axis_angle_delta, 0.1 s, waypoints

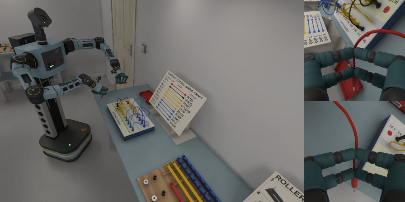R 535 4 123, 36 53 -77, 93 -22 28, 0, tips 19 -4 109, 19 7 109, -19 6 108, -19 -7 108. L 641 140 166, 63 -56 -54, -68 -6 -73, 0, tips 19 5 109, 19 -6 109, -19 -6 108, -19 7 108. Base. Camera 1131 -974 862, -16 80 -58, 96 26 9

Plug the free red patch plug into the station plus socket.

right position: 1.8 -1.4 1.9; rotation: 0.78 -0.28 -0.56 25.9; thumb: 0.0 1.3 -1.2; index: 0.0 -2.0 -2.0; middle: 0.0 -1.7 -1.7; ring: 0.0 1.7 -1.7
left position: 1.6 -4.9 -0.5; rotation: -0.92 0.12 0.38 37.4; gripper: 0.0; thumb: 0.0 -1.3 -1.3; index: 0.0 1.9 -2.0; middle: 0.0 1.7 -1.8; ring: 0.0 -1.7 -1.7
base: 0.0 0.0 0.0
